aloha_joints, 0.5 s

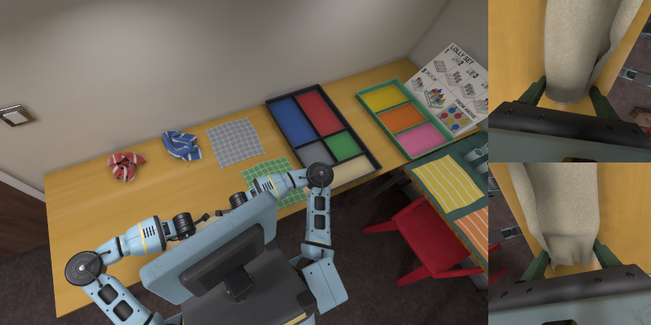R joints 139 35 -103 126 -83 79 -1, 398 -118 832, 0 0 -100, 100 0 0, 81. L joints 139 31 -104 124 -82 78 0, 403 98 832, 0 0 -100, -100 0 0, 81. Torso joints 293. Base. Camera 133 23 1943, 41 -22 -89, -40 -91 4
[2.434, 0.543, -1.813, 2.155, -1.434, 1.362, 0.000, 0.74, 2.424, 0.614, -1.803, 2.206, -1.450, 1.380, -0.019, 0.73, 0.293, 0.000, 0.000, 0.000]

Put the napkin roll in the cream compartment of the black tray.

[2.433, 0.543, -1.814, 2.158, -1.438, 1.361, 0.003, 0.60, 2.421, 0.612, -1.804, 2.192, -1.450, 1.381, -0.030, 0.60, 0.293, 0.000, 0.000, 0.000]
